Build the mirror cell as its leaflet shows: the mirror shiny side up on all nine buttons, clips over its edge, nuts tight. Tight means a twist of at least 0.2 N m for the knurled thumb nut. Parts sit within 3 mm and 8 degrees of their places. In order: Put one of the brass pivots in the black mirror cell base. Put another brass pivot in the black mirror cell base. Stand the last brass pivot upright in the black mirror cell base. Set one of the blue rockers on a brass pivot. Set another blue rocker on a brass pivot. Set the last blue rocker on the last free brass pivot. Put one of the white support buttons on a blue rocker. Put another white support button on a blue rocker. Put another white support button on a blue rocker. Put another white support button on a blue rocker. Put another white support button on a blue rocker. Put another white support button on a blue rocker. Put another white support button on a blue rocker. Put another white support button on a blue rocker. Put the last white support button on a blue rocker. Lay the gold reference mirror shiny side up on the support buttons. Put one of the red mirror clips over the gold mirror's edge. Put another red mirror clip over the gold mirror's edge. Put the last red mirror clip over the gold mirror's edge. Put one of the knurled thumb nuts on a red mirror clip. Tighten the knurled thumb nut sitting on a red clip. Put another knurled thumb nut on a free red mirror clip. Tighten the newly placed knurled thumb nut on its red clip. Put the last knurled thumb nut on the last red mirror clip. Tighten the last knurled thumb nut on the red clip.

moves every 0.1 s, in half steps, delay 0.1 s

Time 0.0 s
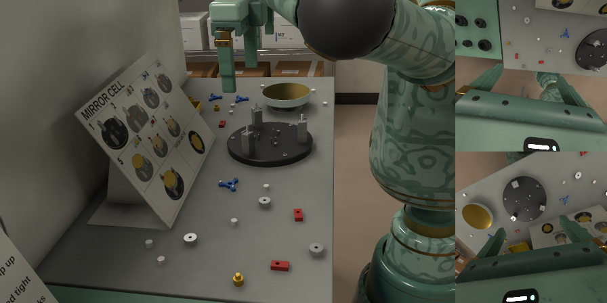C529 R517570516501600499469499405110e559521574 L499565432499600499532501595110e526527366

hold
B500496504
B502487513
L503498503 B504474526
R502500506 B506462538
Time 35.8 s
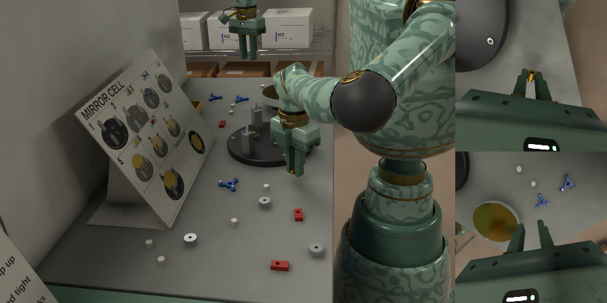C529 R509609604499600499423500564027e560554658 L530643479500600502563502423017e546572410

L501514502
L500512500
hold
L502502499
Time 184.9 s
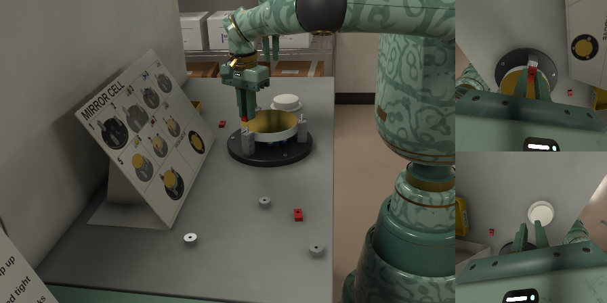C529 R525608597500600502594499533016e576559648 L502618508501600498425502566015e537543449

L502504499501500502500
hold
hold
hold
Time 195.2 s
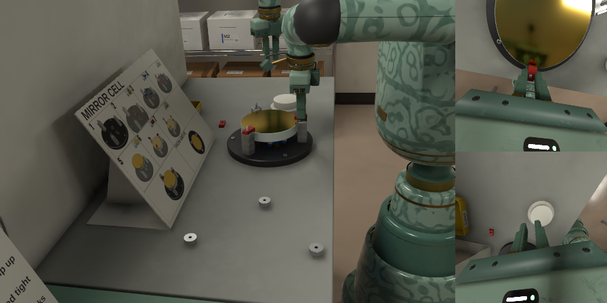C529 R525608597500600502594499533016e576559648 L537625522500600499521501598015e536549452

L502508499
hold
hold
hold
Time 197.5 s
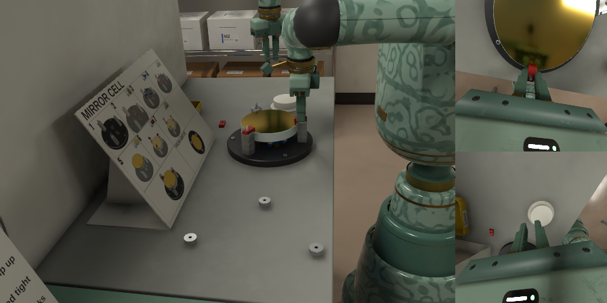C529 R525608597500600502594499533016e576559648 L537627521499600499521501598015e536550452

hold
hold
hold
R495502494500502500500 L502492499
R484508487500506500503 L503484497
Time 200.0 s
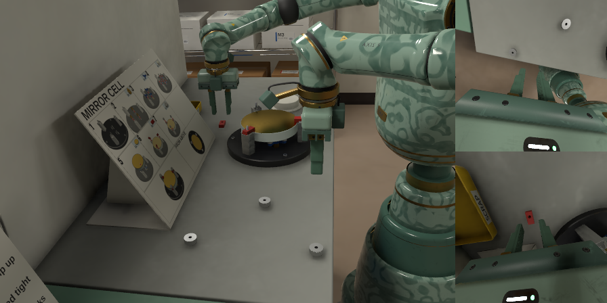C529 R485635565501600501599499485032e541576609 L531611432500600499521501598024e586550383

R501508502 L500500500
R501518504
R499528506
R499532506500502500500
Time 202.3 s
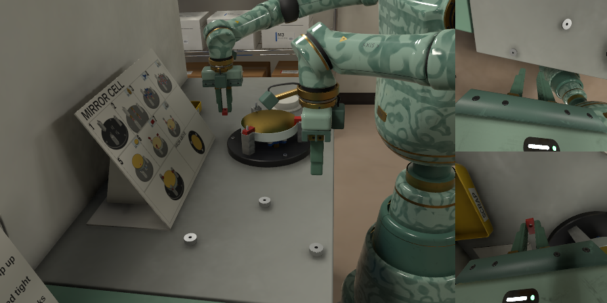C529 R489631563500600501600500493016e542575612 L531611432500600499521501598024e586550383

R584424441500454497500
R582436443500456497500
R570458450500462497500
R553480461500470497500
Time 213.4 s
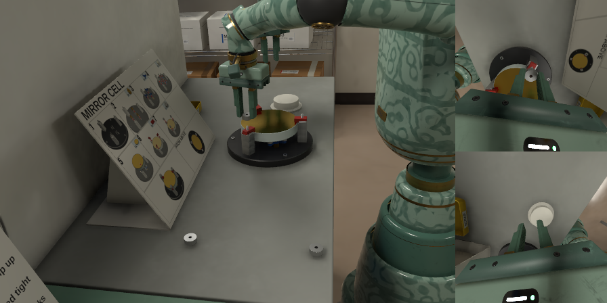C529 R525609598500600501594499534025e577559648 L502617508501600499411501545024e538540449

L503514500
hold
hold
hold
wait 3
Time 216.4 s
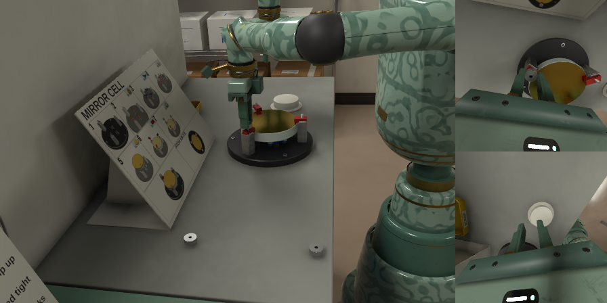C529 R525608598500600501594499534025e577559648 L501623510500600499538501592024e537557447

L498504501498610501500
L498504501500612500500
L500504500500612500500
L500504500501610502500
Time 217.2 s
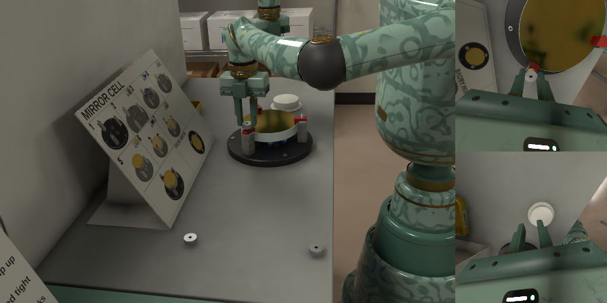C529 R525608598500600501594499534025e577559648 L504623510499600500592501460024e537568446

L502506499500610500500
L502506499502610499500
L502506499502610499500
L500504497500612500500
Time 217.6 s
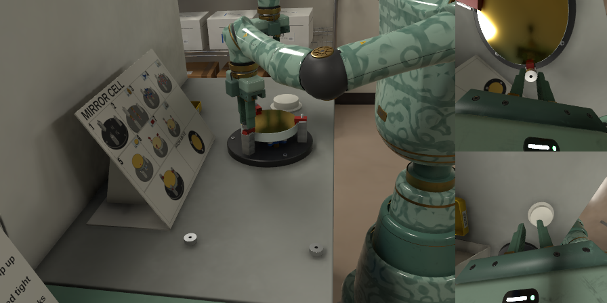C529 R525609598500600501594499534025e577559648 L505623509500600501536501407024e538573446

L500504497500612500500
L500504497500612500500
L499504496500612500500
L499504496500612500500
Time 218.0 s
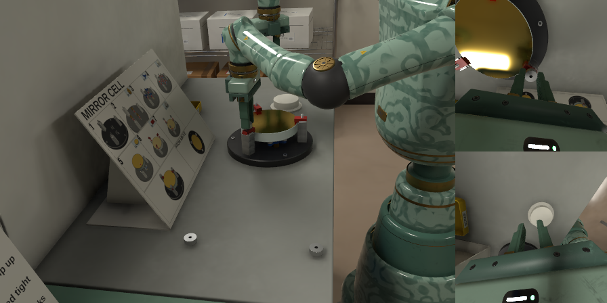C529 R525609598500600501594499534025e577559648 L504623508501600501459501409024e540577447

L499500496500610500500
L496496495500602500500
L497496497500566500500
L499496496500528500500
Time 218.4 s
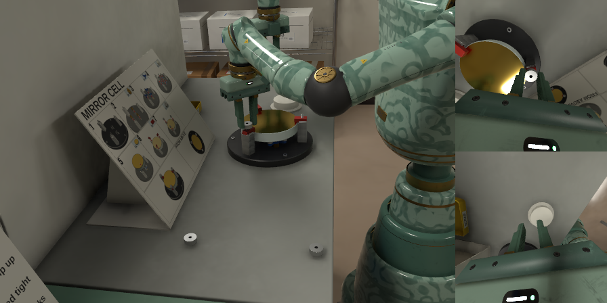C529 R525609598501600501594499534025e577559648 L503623507501600500407501464024e541582448

hold
hold
R502498499 L499498496500496500514
L497498497500492500510
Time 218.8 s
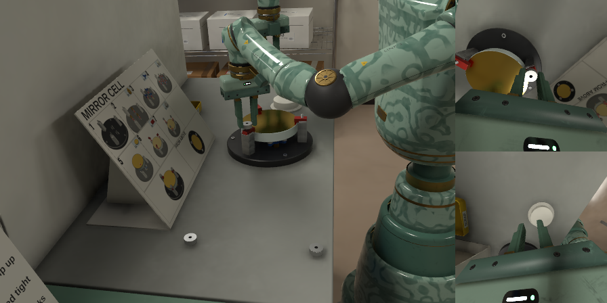C529 R525609598500600501594499534025e577559648 L503623507501600500403501475024e541582448

L500498500500482500500
L501498504500468500500
L501498504500436500500
L501498502500406500500
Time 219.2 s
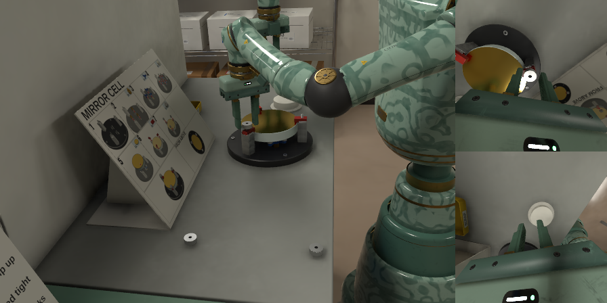C529 R525608598500600501594499534025e577559648 L503623507501600500407501463034e541581448

L502500499500392500500
L502500499500388500500
L500498500500388500500e495480497
L500498500500388500500
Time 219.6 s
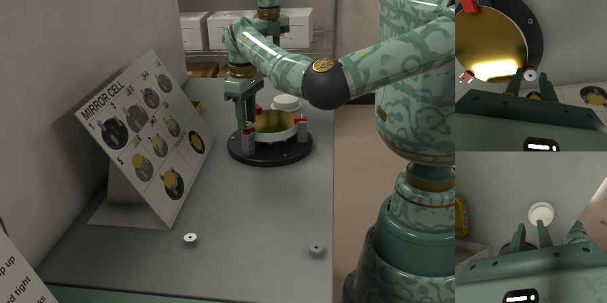C529 R525608598500600501594499534025e577559648 L504623508501600501456501410034e539577447

L501498502500388500500
L500498500500388500500
L502500499500386500500
L502500499500386500500
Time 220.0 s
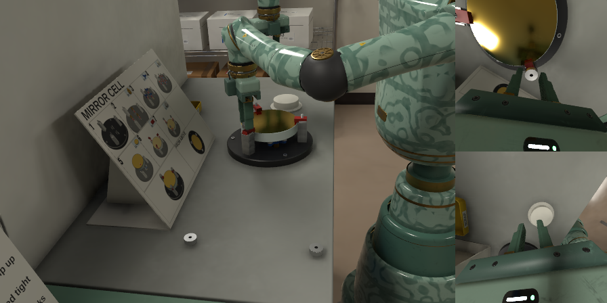C529 R525608598500600501594499534025e577559648 L504623509500600501535501406034e538572446

L501498502500388500500
L501498502500388500500
L501500502500388500500
L502500499500388500500
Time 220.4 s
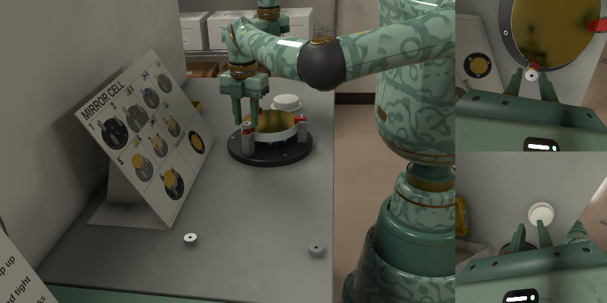C529 R525608598500600501594499534025e577559648 L503623510499600500592501462034e537566446

L502498499500388500500
L499498498500388500500
L500500500500388500500
L502500499500388500500
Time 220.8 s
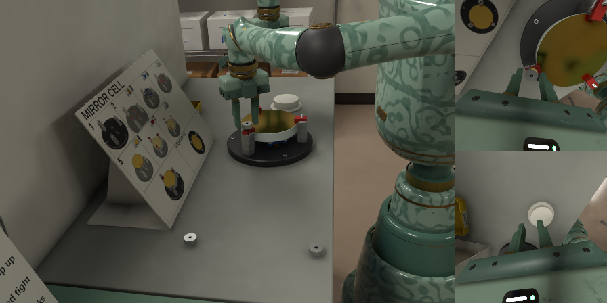C529 R525608598500600501594499534025e577559648 L502623510499600499591501541034e537561446

L502498499501388502500
L503498500501390502500
L501498502500388500500
L500498500500388500500
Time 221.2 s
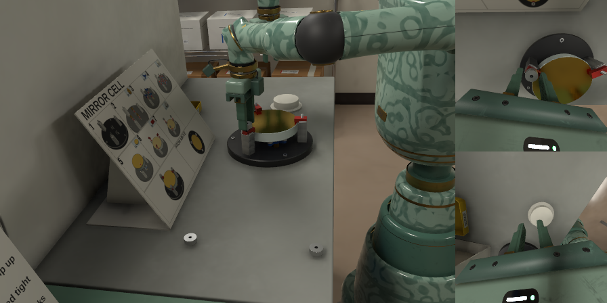C529 R525608598500600501594499534025e577559648 L502623510499600499533502594034e537555446

L500498500500388500500
L502498499500396500466
L500498500501436502500
L501498502501484502500
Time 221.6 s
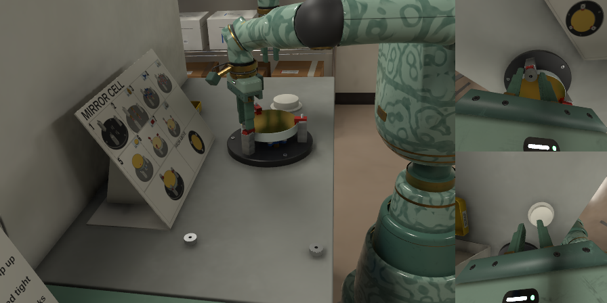C529 R525608598500600501594499534025e577559648 L501623509500600498456502590024e537549449

L501498502502542499500
L501498502502584499500
L503498500500604500500
L502498499500608500500
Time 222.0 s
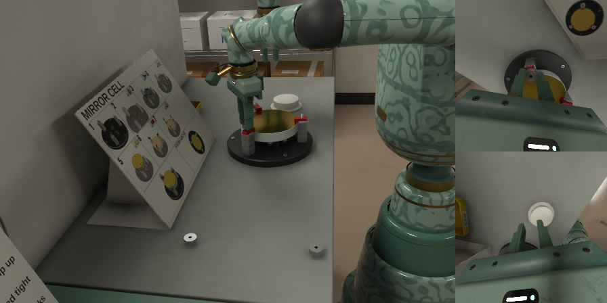C529 R525608598501600501594499534025e577559648 L501623509500600499474501597024e537551448

L502498499500608500500
L502496499500604500500
L502498499500606500500
L502498499500606500500
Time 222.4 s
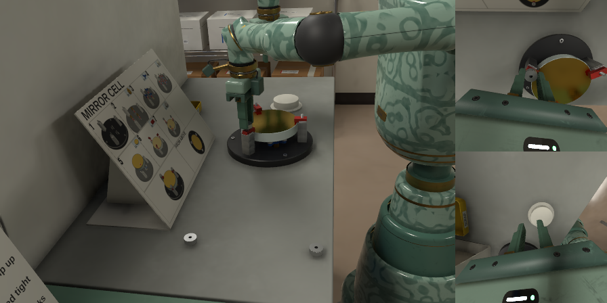C529 R525608598501600501594499534025e577559648 L502623510499600499549501587024e537557446

L500498497500606500500
L500498497500606500500
L500498497500606500500
L500498497500606500500
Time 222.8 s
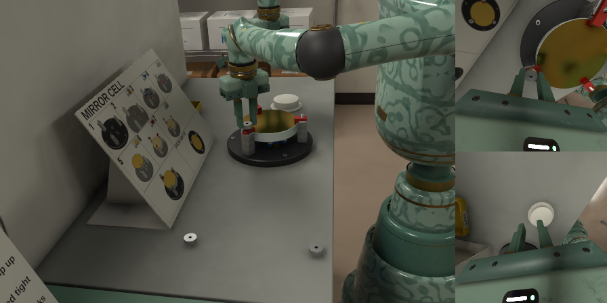C529 R525608598500600501594499534025e577559648 L503623511499600500596501528024e537563446

L499498496500604500500
L497498497498606501500
L497498497498608501500
L497498497498606501500
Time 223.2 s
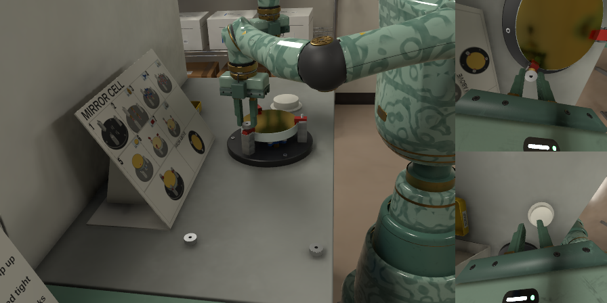C529 R525608598500600501594499534025e577559648 L504623510500600501588501453024e538568446

L497498497501606502500
L499498498501606502500
L499498498501604502500
L499498498500606500500
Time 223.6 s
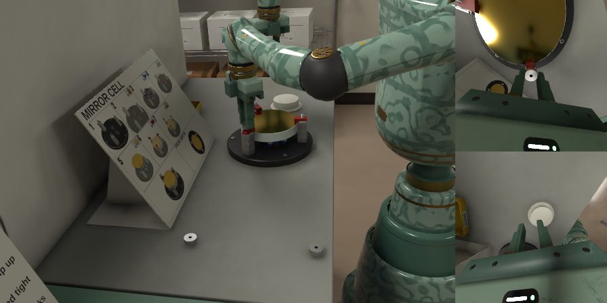C529 R525608598500600501594499534025e577559648 L504623509501600501532501405024e539573446

L497498500500606500500
L497498500501606502500
L497498500501604502500
L499498498501606502500
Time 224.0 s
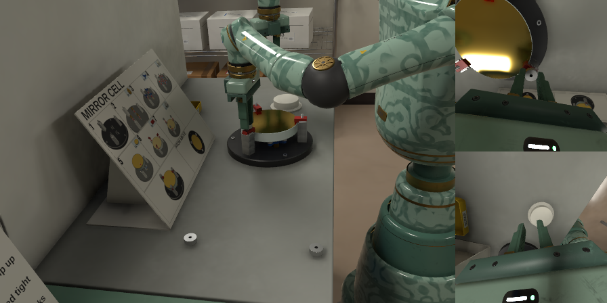C529 R525608598500600501594499534025e577559648 L504623508502600501456501410024e539577447

L499498498501608502500
L499498498501606502500
L499498498500606500500
L497498500500598500500e507524512
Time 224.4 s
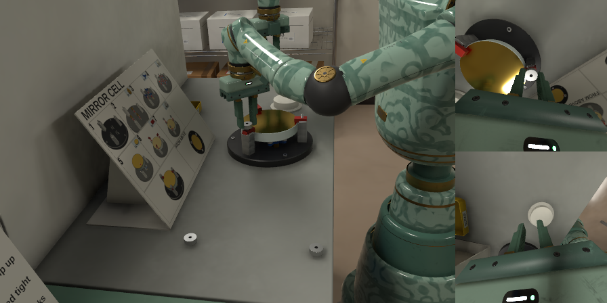C529 R525608598500600501594499534025e577559648 L503623508502600500406501466024e541582449

L497498500500562500500
hold
L497498500500504503500
hold
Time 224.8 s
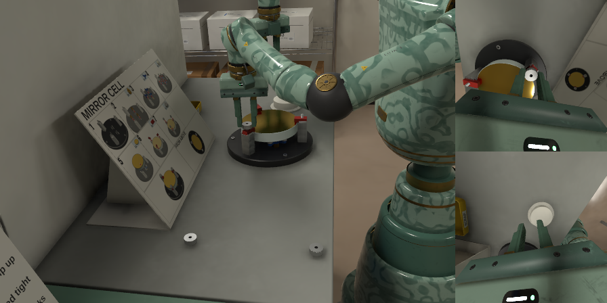C529 R525608598500600501594499534025e577559648 L502623508502600499401502512024e542585450

hold
L500500500500500500500
hold
hold
hold
L500500500500500500500
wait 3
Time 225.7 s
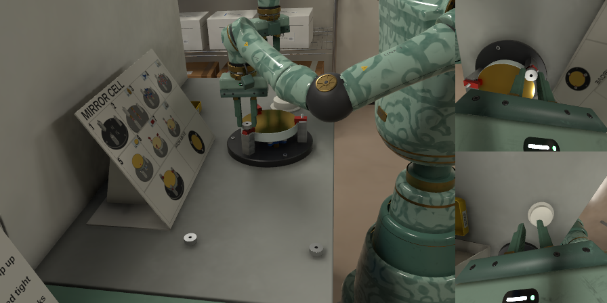C529 R525608598500600501594499534025e577559648 L502623508502600499401502514024e542585450

L500500500500498500515
L500500500500494500510
L499498498500484500500
L502498499500452500500
L503498500500416500500
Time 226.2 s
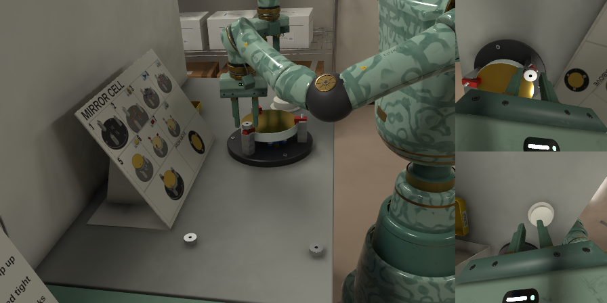C529 R525608598501600501594499534025e577559648 L502623508502600499400502509034e542585450

L501498502500398500500
L501498502500394500500
L500500500500396500500
L500498500498396501500
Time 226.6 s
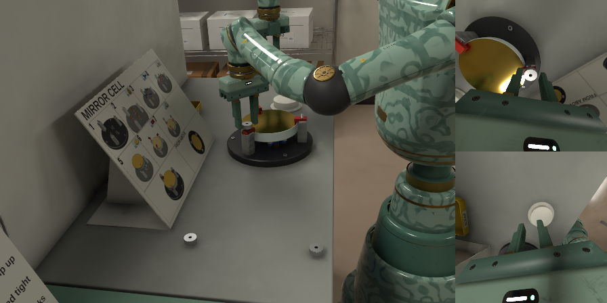C529 R525608598500600501594499534025e577559648 L503623508502600500417502445034e540580448

L500498500498394501500
L502498499501396502500
L502498499501394502500e496484493
L502498499500394500500
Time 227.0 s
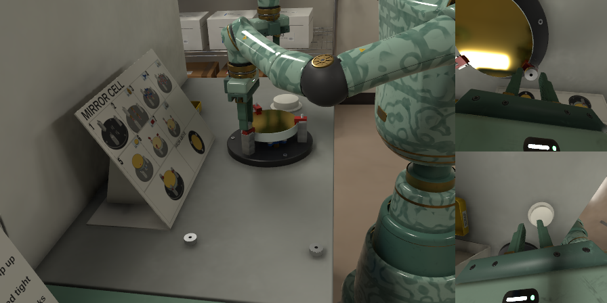C529 R525608598500600501594499534025e577559648 L504623508500600501478501403034e539575447

L500500500500396500500
L500500500500394500500
L502498499500396500500
L502498499500394500500
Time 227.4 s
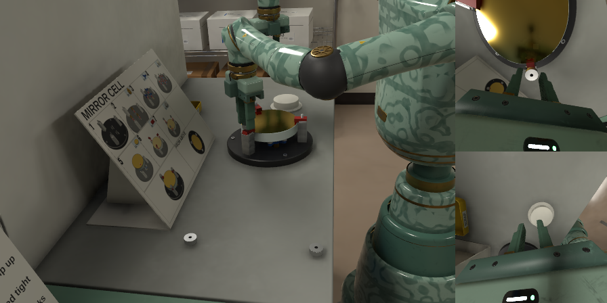C529 R525608598500600501594499534025e577559648 L504623509499600501552501414034e538571446

L502500499500396500500
L502498499500394500500
L502498499500394500500
L500498500500394500500
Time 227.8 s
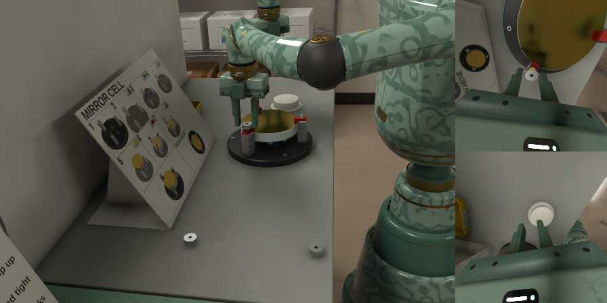C529 R525608598500600501594499534025e577559648 L503623510499600500596501474034e537566446

L500500500500396500500
L501500502501394502500
L503498500501396502500
L502498499500394500500
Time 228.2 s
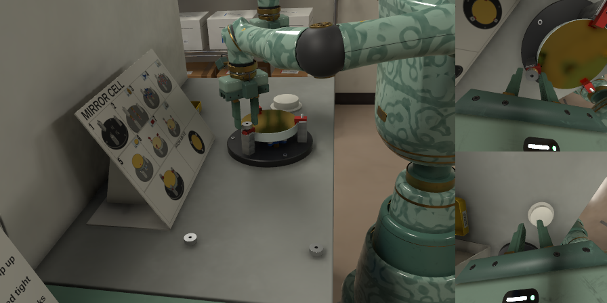C529 R525608598501600501594499534025e577559648 L502623510498600499588502548034e537560446

L502498499502396499500
L500498500502394499500
L500498500500396500500
L501498502500394500500
